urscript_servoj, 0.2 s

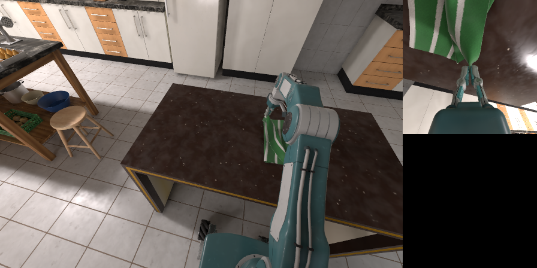R joints 1 55 56 4 63 -36, 710 2 97, 11 7 -99, -54 84 -1, 3. Base. Camera 17 175 678, 62 16 -77, 25 -97 0
servoj([0.0180, 0.9513, 0.9833, 0.0775, 1.0932, -0.6255])
rq_move(245)
set_base([0.000, 0.000, 0.0000])

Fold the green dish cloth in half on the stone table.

servoj([0.0659, 0.9767, 0.9014, 0.1017, 1.1010, -0.5665])
rq_move(234)
